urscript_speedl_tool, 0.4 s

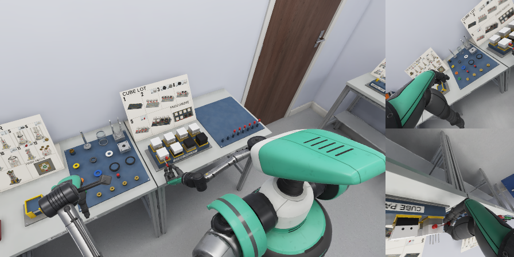R -63 945 630, -58 -2 82, -42 86 -28, 1, tips 15 38 124, 24 52 126, 6 56 125, -10 43 56, -22 42 51. L -310 684 324, 0 100 -1, 51 -1 -86, 96, tips 15 12 123, 21 -106 124, 4 -106 125, -13 -107 122, -28 -104 102. Base. Camera 1017, 4 72 69, 100 -6 0

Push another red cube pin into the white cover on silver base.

speedl(in_tool([0.001, 0.000, 0.070, 0.00, 0.00, 0.00]), a=5) # right
rq_move(255) # right
set_thumb([0.001, -0.010, 0.005]) # right
set_index([0.000, 0.004, 0.001]) # right
set_middle([0.000, 0.000, 0.000]) # right
set_ring([0.000, 0.000, 0.000]) # right
set_little([0.000, 0.000, 0.000]) # right
speedl(in_tool([0.000, 0.000, 0.000, 0.00, 0.00, 0.00]), a=5) # left
rq_move(0) # left
set_thumb([0.000, 0.000, 0.000]) # left
set_index([0.000, 0.000, 0.000]) # left
set_middle([0.000, 0.000, 0.000]) # left
set_ring([0.000, 0.000, 0.000]) # left
set_little([0.000, 0.000, 0.000]) # left
set_base([0.000, 0.000, 0.000])
